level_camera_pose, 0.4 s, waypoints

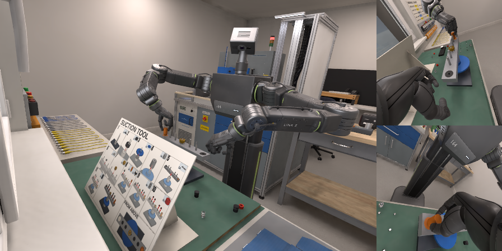R -90 284 927, 0 100 0, 99 0 16, 9, tips 13 24 105, 13 54 106, 5 37 63, -8 34 56, -18 33 50. L 135 291 677, 6 96 26, 97 0 -23, 17, tips 14 -19 90, 14 -60 92, 5 -37 62, -8 -34 55, -18 -33 50. Base. Camera 1273, 2 27 96, 100 -8 0
R478571482500600500599500516009t500500500i500500500m500500500r500500500l500500500 L534573419506596526597500477017t500500500i500500500m500500500r500500500l500500500 B500500500

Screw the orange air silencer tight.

R478571482500600500599500511000t501513496i502486495m500500495r500500496l501500496 Lt499500500
